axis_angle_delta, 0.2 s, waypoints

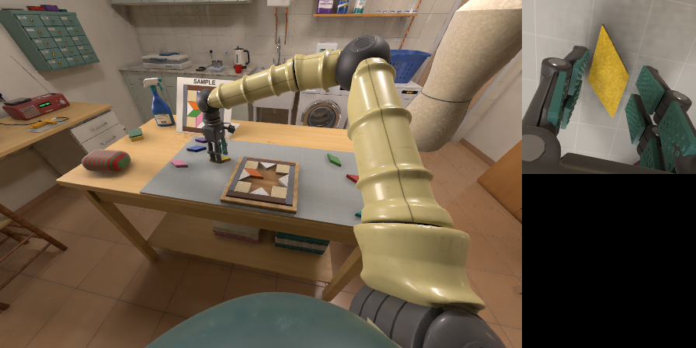R 802 -102 909, 0 0 -100, -77 63 0, 47. Base. Head -22 41. Camera 128 -32 1361, 70 -28 -66, -38 -93 0

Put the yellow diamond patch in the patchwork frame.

position: 0.0 0.0 -0.8; rotation: 0.76 -0.25 -0.60 0.3
base: 0.0 0.0 0.0
